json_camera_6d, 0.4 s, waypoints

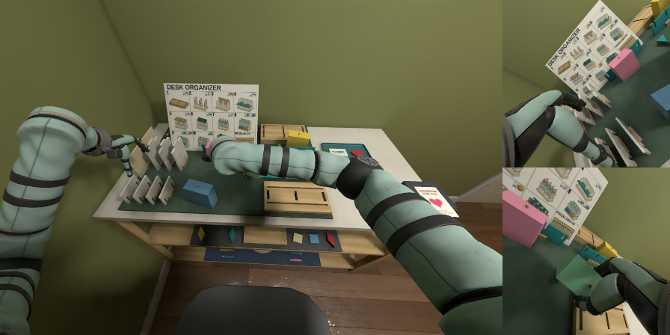R -13 16 578, 0 64 77, 53 -65 54, 11, tips 13 26 104, 18 49 104, 4 50 104. L -341 -20 504, 0 66 75, -4 75 -66, 81, tips 13 10 103, 18 -89 104, 3 -89 105. Base. Camera 1384, 0 -66 -75
{"right": {"position": [-0.013, 0.016, 0.578], "rotation": [-0.845, -0.408, 0.345, 0.535, -0.650, 0.540], "gripper": 0.011, "thumb": [0.013, 0.026, 0.104], "index": [0.018, 0.049, 0.104], "middle": [0.004, 0.050, 0.104]}, "left": {"position": [-0.341, -0.020, 0.504], "rotation": [0.999, 0.025, -0.027, -0.036, 0.750, -0.660], "gripper": 0.081, "thumb": [0.013, 0.010, 0.103], "index": [0.018, -0.089, 0.104], "middle": [0.003, -0.089, 0.105]}, "base": [0.000, 0.000, 0.000]}

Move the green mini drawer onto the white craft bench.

{"right": {"position": [0.130, 0.038, 0.563], "rotation": [-0.901, -0.362, 0.241, 0.431, -0.814, 0.389], "gripper": 0.000, "thumb": [0.014, 0.037, 0.101], "index": [0.017, 0.047, 0.104], "middle": [0.004, 0.046, 0.103]}, "left": {"position": [-0.340, -0.020, 0.504], "rotation": [0.999, 0.026, -0.025, -0.036, 0.750, -0.660], "gripper": 0.081, "thumb": [0.013, 0.010, 0.103], "index": [0.018, -0.089, 0.104], "middle": [0.003, -0.089, 0.105]}, "base": [0.000, 0.000, 0.000]}
